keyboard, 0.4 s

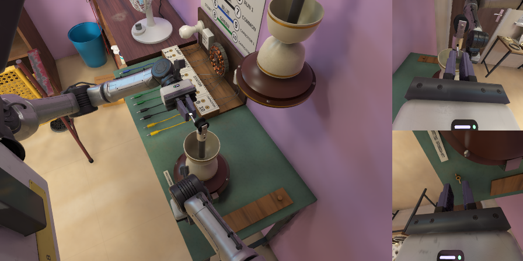R -30 803 247, 1 100 2, 94 -2 33, 22. L -30 593 464, 43 1 -90, -90 0 -43, 12. Base. Camera 866, -1 83 56, 100 2 0

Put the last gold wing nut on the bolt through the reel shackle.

R> d1 f2 s1 L> x12
